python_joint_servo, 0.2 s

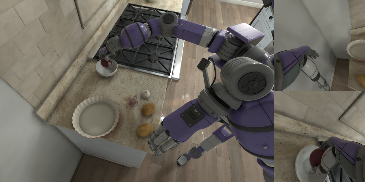R joints 104 66 -117 59 -115 63 -96, 468 -640 106, 0 0 -100, 20 -98 0, 63, tips 16 8 124, 21 86 125, 4 87 125, -12 81 121. L joints 103 9 -53 84 51 -112 55, 512 -7 408, 0 0 -100, -100 0 0, 96, tips 15 12 123, 21 -106 124, 4 -106 125, -13 -107 122. Torso joints 530. Camera 678 55 801, -32 -47 -82, -86 50 5
right.servo_j([1.810, 1.148, -2.034, 1.026, -2.013, 1.091, -1.668])
right.gripper.move(0.063)
right.move_thumb(0.016, 0.008, 0.124)
right.move_index(0.021, 0.086, 0.125)
right.move_middle(0.004, 0.087, 0.125)
right.move_ring(-0.012, 0.081, 0.121)
left.servo_j([1.803, 0.162, -0.919, 1.460, 0.887, -1.957, 0.965])
left.gripper.move(0.096)
left.move_thumb(0.015, 0.012, 0.123)
left.move_index(0.021, -0.106, 0.124)
left.move_middle(0.004, -0.106, 0.125)
left.move_ring(-0.013, -0.107, 0.122)
torso.move(0.530)

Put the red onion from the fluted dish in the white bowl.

right.servo_j([1.748, 1.124, -2.036, 0.990, -2.004, 1.038, -1.648])
right.gripper.move(0.048)
right.move_thumb(0.015, 0.031, 0.121)
right.move_index(0.020, 0.073, 0.125)
right.move_middle(0.004, 0.079, 0.124)
right.move_ring(-0.012, 0.077, 0.121)
